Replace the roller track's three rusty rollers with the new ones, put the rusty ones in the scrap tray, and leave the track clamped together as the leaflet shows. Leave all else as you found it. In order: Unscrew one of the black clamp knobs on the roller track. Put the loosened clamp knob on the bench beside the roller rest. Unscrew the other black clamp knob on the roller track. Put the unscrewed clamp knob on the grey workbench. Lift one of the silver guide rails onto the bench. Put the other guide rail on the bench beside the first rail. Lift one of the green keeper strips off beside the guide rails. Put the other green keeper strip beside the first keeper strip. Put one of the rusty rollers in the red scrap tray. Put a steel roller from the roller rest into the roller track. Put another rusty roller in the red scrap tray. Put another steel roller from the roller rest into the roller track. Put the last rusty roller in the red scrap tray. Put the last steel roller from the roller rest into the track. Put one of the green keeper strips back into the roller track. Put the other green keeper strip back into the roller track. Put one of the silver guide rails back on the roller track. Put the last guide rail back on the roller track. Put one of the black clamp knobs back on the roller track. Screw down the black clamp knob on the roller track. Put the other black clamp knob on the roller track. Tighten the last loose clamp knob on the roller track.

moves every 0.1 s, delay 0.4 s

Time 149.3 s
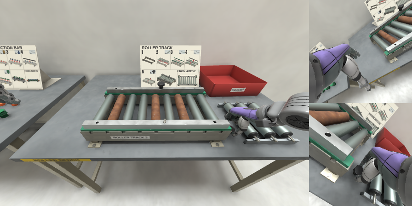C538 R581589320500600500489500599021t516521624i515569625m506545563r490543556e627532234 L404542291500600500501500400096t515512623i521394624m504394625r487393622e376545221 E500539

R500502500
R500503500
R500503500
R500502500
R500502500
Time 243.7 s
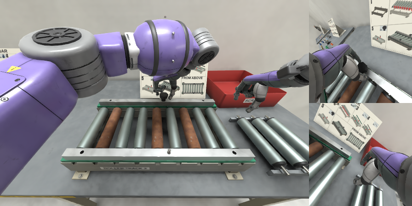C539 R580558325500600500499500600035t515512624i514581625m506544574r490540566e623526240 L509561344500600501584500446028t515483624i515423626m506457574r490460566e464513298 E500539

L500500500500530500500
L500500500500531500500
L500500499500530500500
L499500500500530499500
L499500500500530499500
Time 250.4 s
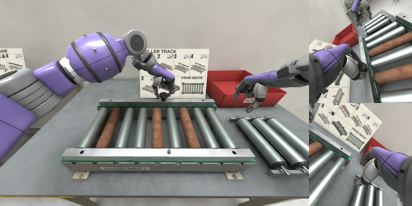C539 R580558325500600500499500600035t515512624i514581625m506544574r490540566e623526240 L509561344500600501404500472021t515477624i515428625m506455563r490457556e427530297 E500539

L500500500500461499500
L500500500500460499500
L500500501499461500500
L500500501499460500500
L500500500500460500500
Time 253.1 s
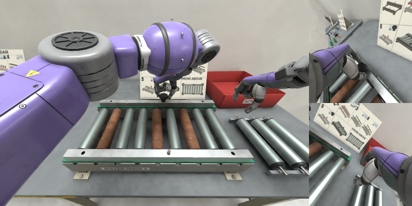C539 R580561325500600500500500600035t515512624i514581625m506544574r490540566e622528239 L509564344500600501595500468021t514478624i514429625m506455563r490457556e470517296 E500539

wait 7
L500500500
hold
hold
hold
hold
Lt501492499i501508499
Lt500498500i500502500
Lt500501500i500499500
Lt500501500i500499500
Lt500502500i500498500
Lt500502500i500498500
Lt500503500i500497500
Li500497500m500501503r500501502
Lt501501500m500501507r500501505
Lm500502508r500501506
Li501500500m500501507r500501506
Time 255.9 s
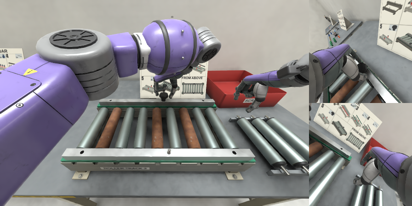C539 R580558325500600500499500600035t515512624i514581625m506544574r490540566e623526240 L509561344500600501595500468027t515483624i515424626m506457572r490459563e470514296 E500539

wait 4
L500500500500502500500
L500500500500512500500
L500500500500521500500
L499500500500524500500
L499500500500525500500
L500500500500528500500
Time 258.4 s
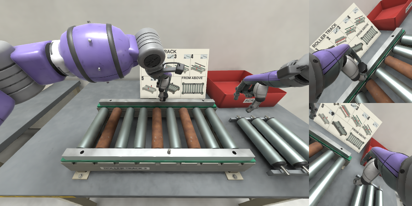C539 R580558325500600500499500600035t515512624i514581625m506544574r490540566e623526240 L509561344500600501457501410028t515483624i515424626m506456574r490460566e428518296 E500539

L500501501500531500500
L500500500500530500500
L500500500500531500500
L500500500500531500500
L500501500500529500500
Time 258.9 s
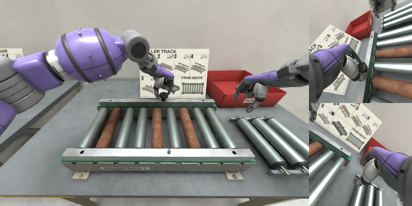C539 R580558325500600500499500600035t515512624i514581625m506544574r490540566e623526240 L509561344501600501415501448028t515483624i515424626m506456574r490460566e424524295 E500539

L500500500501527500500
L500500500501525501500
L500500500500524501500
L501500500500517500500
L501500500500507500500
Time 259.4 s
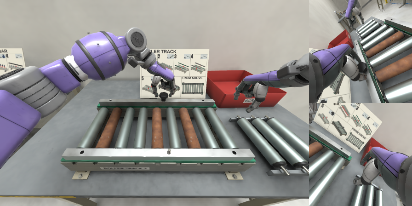C539 R580558325500600500499500600035t515512624i514581625m506544574r490540566e623526240 L509561344501600500400501502028t515483624i515424626m506456574r490460566e432530298 E500539

hold
L499500500
hold
hold
hold
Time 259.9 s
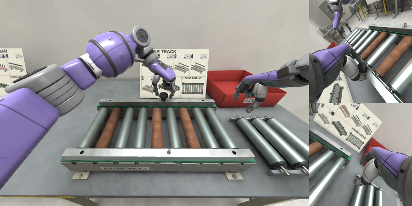C539 R580558325500600500499500600035t515512624i514581625m506544574r490540566e623526240 L509561344502600500405501532028t515483624i515424626m506456574r490460566e442530300 E500539

Lt500496500i500504500
Lt500495500i500505500
Lt500495500i500505500
Lt500495500i500501500
Lt500499500i500503500
Lt500495499i500507499m500500499r500500499
Lt501491498i501511498m500500497r500500497
Lt501489498i501513497
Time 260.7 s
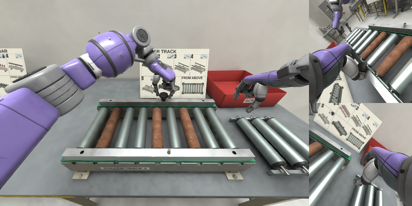C539 R580558325500600500499500600035t515512624i514581625m506544574r490540566e623526240 L509561344501600500405501532022t515479625i515427626m506456574r490460566e442529300 E500539

Lm500500497r500500497
Lt501488498i501513497m500500497r500500497
Lm500500497
Lm500500497r500500497
hold
Lm500500497r500499497
hold
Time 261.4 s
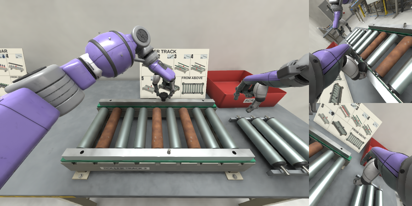C539 R580558325500600500499500600035t515512624i514581625m506544574r490540566e623526240 L509561344501600500405501532020t515477624i515428625m506456569r490460561e442529300 E500539

hold
Lm500499498r500499498
hold
hold
hold
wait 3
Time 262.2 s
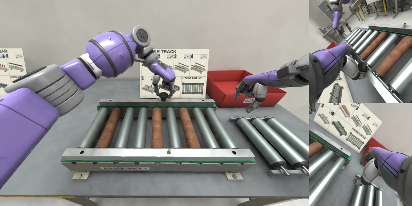C539 R580558325500600500499500600035t515512624i514581625m506544574r490540566e623526240 L509561344501600500405501532021t515477624i515428625m506455564r490458556e442529300 E500539

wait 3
L500500500500497500500
L500500500500487500500
L500500501500478500500
L499500500500475500500
L499500500500474500500
L500500501500471500500
L500500501500467499500
L500500500500464499500
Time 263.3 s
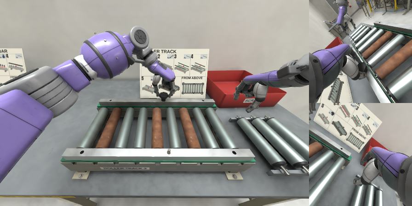C539 R580558325500600500499500600035t515512624i514581625m506544574r490540566e623526240 L509561344501600500401501514021t515478625i515429625m506455564r490458556e436530299 E500539

L500500500500462500500
R500500500 L500500500500461500500
L500500500500460499500
L500500501500461499500
L500500501500461500500
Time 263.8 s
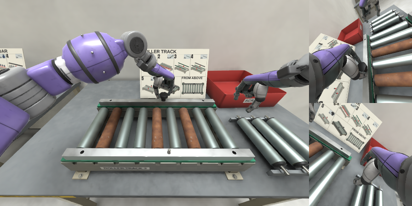C539 R580558325500600500499500600035t515512624i514581625m506544574r490540566e623526240 L509561344501600501409501458021t515477625i515429625m506455564r490458556e425529296 E500539

L500500501500460500500
L500500500500459499500
L500500500500460499500
L501500500500461500500
L501500500500462501500
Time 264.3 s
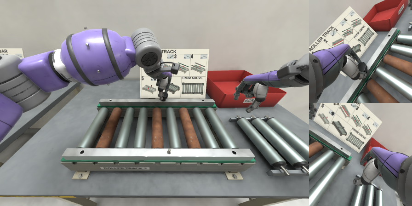C539 R580558325500600500499500600035t515512624i514581625m506544574r490540566e623526240 L509561344500600501461501408021t515478625i515429625m506455564r490458556e428523297 E500539

L501500500500464500500
L501500500500464500500
L500501500499465500500
L500500500499469500500
L500500500500473500500
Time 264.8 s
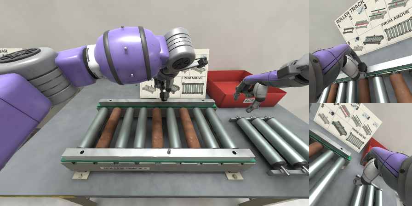C539 R580558325500600500499500600035t515512624i514581625m506544574r490540566e623526240 L509561344500600501534501406021t514478625i515429625m506455564r490458556e445521300 E500539

L500500500500474501500
L500500500500474501500
L500500500500481500500
L500500500500492500500
L500500500500498500500
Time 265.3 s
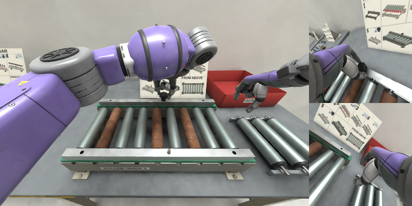C539 R580558325500600500499500600035t515512624i514581625m506544574r490540566e623526240 L509561344501600500582500443021t514478625i515429625m506455564r490458556e462519299 E500539

hold
hold
hold
L500499500
hold
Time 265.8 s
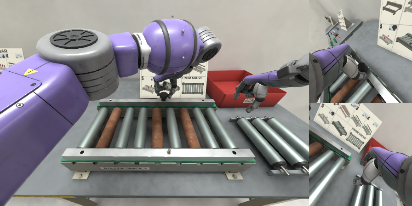C539 R580558325500600500499500600035t515512624i514581625m506544574r490540566e623526240 L509561344500600500595500468021t514478625i515429625m506455564r490458556e470514296 E500539

L500499500e501494499
Re500500500 L500498500
L500500500
hold
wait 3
R500500500
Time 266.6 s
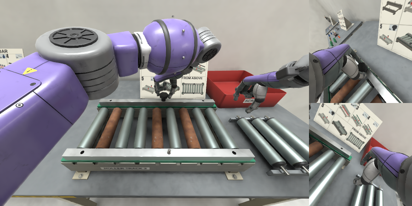C539 R580558325500600500499500600035t515512624i514581625m506544574r490540566e623526240 L509561344500600500595500468021t514478625i515429625m506455564r490458556e470514296 E500539

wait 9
L500500500
hold
hold
Lt501492499i501508499m500500499r500499500
Lt500498500i500502500m500500499r500499500
Lt500501500i500499500m500500501r500501500
Lt500501500i500499500m500500501r500501500
Lt500502500i500498500
Lt500502500i500498500
Lt500504500i500496500
Li500497500m500501502r500500502
Lt501502500m500501505r500501505
Lm500501507r500501505
Lm500500506r500501506
Lm500500505r500501505
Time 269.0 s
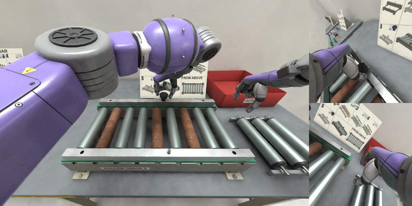C539 R580558325500600500499500600035t515512624i514581625m506544574r490540566e623526240 L509561344500600500595500468027t514482625i515424626m506455564r490458556e470513296 E500539

Lr500501504
Lm500500502r500500503
hold
Lm500500501
hold
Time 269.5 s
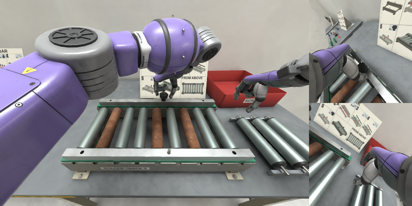C539 R580558325500600500499500600035t515512624i514581625m506544574r490540566e623526240 L509561344500600500595500468029t515483625i515423626m506456572r490460564e470513296 E500539

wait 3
L500500500500503500500
L500500500500513500500
L500500500500521500500
L499500500500524500500
L499500500500526500500
L500499500500528500500
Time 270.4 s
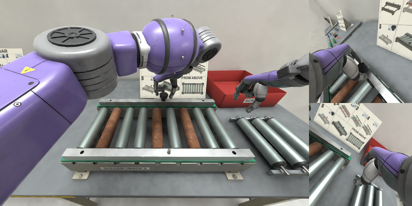C539 R580558325500600500499500600035t515512624i514581625m506544574r490540566e623526240 L509561344500600500593500464029t515483625i515423626m506457574r490460566e469513296 E500539

L500499500500529500500
L500500500500531500500
L500500500500530500500
L500500500500530500500
L500500499500531499500
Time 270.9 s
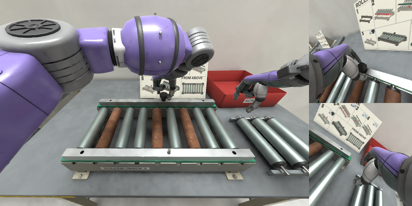C539 R580558325500600500499500600035t515512624i514581625m506544574r490540566e623526240 L509561344499600501565501424029t515483625i515423626m506457574r490460566e457511298 E500539

L499500499500530499500
L499500500500530500500
L500501500500530500500
L500501500500530500500
L499500501500530500500
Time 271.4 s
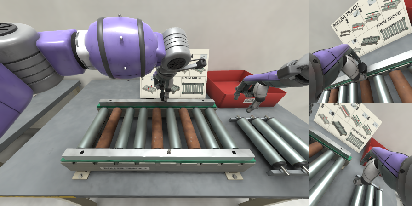C539 R580558325500600500499500600035t515512624i514581625m506544574r490540566e623526240 L509561344500600501512501401029t515483625i515423626m506457574r490460566e441512298 E500539

L500500501499530500500
L500500500500530500500
L500500500500530500500
L499500500500530500500
L500500501500530500500
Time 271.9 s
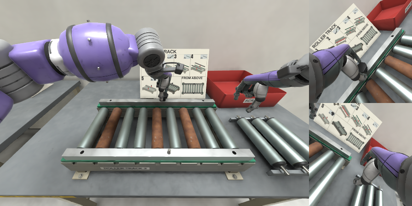C539 R580558325500600500499500600035t515512624i514581625m506544574r490540566e623526240 L509561344500600502456501410029t515483625i515423626m506457574r490460566e428517296 E500539

L500500501500531500500
L500500500500531500500
L499501500500531500500
L500501500500531500500
L500500500501529500500
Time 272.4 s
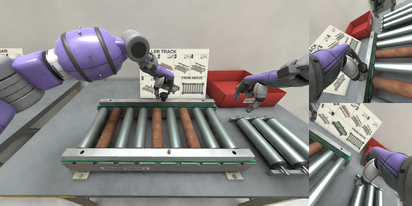C539 R580558325500600500499500600035t515512624i514581625m506544574r490540566e623526240 L509561344501600501414501449029t515483625i515423626m506457574r490460566e424523295 E500539

L500500500501527501500
L500500500500526501500
L500500500500524500500
L500500500500516500500
hold
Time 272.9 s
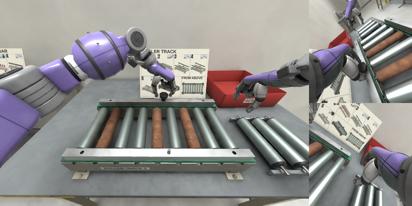C539 R580558325500600500499500600035t515512624i514581625m506544574r490540566e623526240 L509561344502600501400502503029t515483625i515423626m506457574r490460566e431529298 E500539

hold
hold
hold
hold
hold
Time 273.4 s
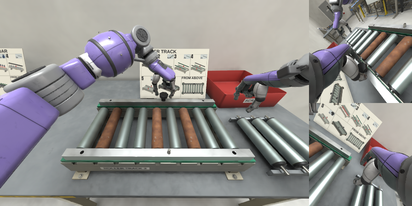C539 R580557325500600500499500600035t515512624i514581625m506544574r490540566e623526240 L509561344502600501405501532029t515483625i515423626m506457574r490460566e442529300 E500539

Lt500494500i500505500
L501500500i500506500
Lt500494500i500506500
L500500500t500494500i500506500
Lt501495499i501505499
Lt501491498i502509498m500500498r500500498
Lt501488497i502513497m500500497r500500497
hold
Lt501487497i501513497m500500497r500500497
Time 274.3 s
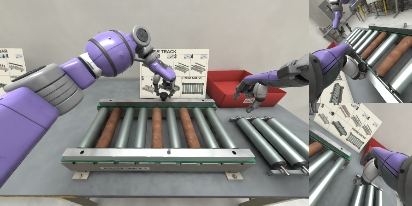C539 R580558325500600500499500600035t515512624i514581625m506544574r490540566e623526240 L509561344501600501405501531021t515478625i515428626m507457574r490460566e442529300 E500539

Lm500500497r500500497
Lm500500497
Lm500500497r500500497
hold
Lm500500497r500499497
hold
Lm500500497r500499498
hold
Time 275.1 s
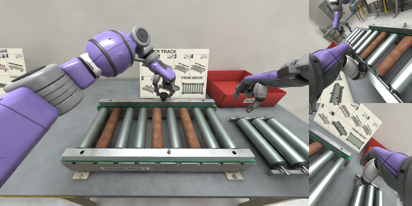C539 R580558325500600500499500600035t515512624i514581625m506544574r490540566e623526240 L509561344501600501405501532020t515477624i515429625m507456568r490459560e442529300 E500539

Lm500499498r499499499
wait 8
L500500500500496500500
L500500500500486500500
L500500500500478500500
L499500500500475500500
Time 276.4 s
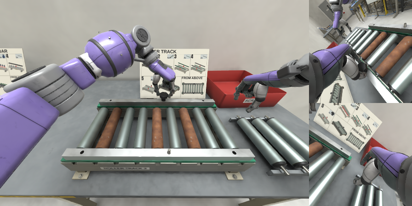C539 R580558325500600500499500600035t515512624i514581625m506544574r490540566e623526240 L509561344501600501405501532021t515477624i515429625m507455563r489458556e442529300 E500539

L499500500500475500500
L500500500500471500500
L500500500500466499500
L499500500500464499500
L499500500500463500500
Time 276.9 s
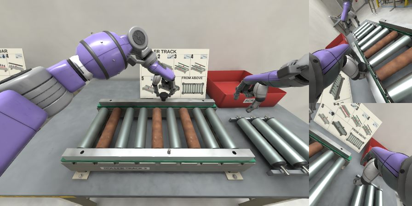C539 R580558325500600500499500600035t515512624i514581625m506544574r490540566e623526240 L509561344501600501400501503021t515477624i515429625m507455563r489458556e433530299 E500539

L500500500499462500500
L500500500499460499500
L500500500500460499500
L500500500500460500500
L500500500500461500500
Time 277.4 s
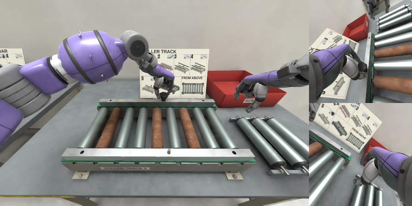C539 R580558325500600500499500600035t515512624i514581625m506544574r490540566e623526240 L509561344500600502417501445020t515477624i515428625m507455563r489458556e424527296 E500539

L500500500500461500500
L500500500500461500500
L500500500500461500500
L500500500500461500500
L501500500499463500500t501489498i501511498r500499499
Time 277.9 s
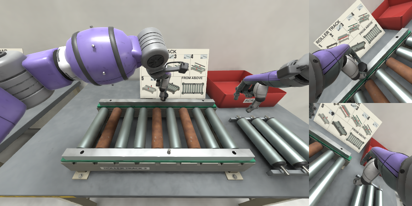C539 R580558325500600500499500600035t515512624i514581625m506544574r490540566e623526240 L509561344500600501477501403020t515477624i515428625m507455563r489458556e431521297 E500539

L501500500499464500500t501492499i501507499
L501500500500465500500t501493499i500506499m500500501r500500501
L500500500500469500500t502492499i501508499m500500502
L500500500500472500500t503490498i501509498m500500501
L500500500500475501500t503493499i501506499
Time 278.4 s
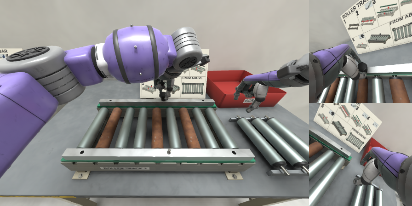C539 R580558325500600500499500600035t515512624i514581625m506544574r490540566e623526240 L509561344500600501548500412021t514478624i515429625m507455563r489457556e449520300 E500539

L500500500500476500500t502493499m500500501r501501501
L500500500500482500500
Li500506499m500500502r500501502
hold
hold
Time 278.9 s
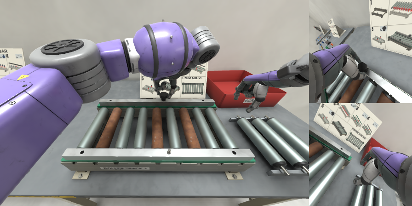C539 R580557325500600500499500600035t515512624i514581625m506544574r490540566e623526240 L509561344500600500588500453021t515478625i515429625m507455564r489457557e465516298 E500539

L500500500500500500500t502491499i501507499
Lt502490498i501509499m500500499r500499499
L500499500m500500498r500499498
Lt502493499i500506499m500500499e501495499
L500499500r501500500
L500498500m500500501r500501501
R500500500 L500500500t502491498i501507498
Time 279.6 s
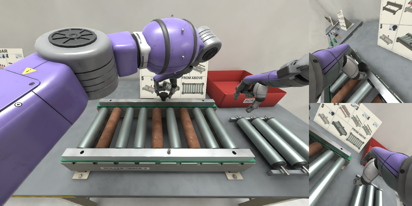C539 R580558325500600500499500600035t515512624i514581625m506544574r490540566e623526240 L509560344500600500595500468021t515478625i515428625m507455566r490458559e470514296 E500539

R500499500
Lm500500499r500499499
hold
hold
hold
